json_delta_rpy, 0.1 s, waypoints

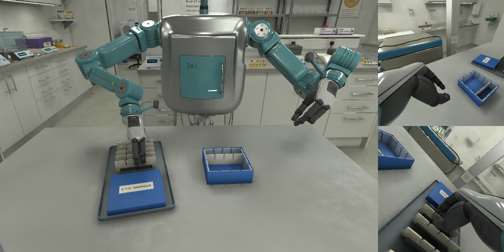R 555 -168 40, 8 3 -100, 94 32 9, 11, tips 15 34 124, 22 60 125, 4 59 125. L 500 299 170, -9 -58 -81, -100 5 7, 5, tips 15 -32 125, 16 -61 126, 6 -43 75. Base. Camera 1146 47 438, -90 -9 -42, -10 99 0

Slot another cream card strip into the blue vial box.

{"right": {"position": {"x": 0.1, "y": -0.1, "z": 0.2}, "rotation": {"roll": 0.1, "pitch": 0.0, "yaw": -0.2}, "grip": 0.01, "thumb": {"thumb_x": 0.0, "thumb_y": 6.7, "thumb_z": 0.1}, "index": {"index_x": -0.5, "index_y": -7.3, "index_z": 0.2}, "middle": {"middle_x": 0.5, "middle_y": -6.9, "middle_z": 0.1}}, "left": {"position": {"x": 0.0, "y": 0.0, "z": -0.1}, "rotation": {"roll": 0.8, "pitch": -0.1, "yaw": 0.1}, "thumb": {"thumb_x": -0.1, "thumb_y": -0.2, "thumb_z": -0.5}, "index": {"index_x": -0.1, "index_y": -0.2, "index_z": 0.0}, "middle": {"middle_x": 0.0, "middle_y": 0.2, "middle_z": -0.1}}, "base": {"forward": -0.2, "left": -0.3, "turn_left": 0.0}}
